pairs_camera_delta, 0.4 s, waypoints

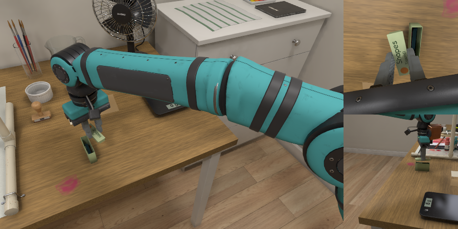R -232 49 702, -3 73 68, -71 46 -53, 23. Camera 611, 3 -73 -68

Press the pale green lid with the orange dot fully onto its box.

position x=-26 y=+9 z=-11 rotation rx=-0.4 ry=+9.5 rz=+8.8 grip=-6
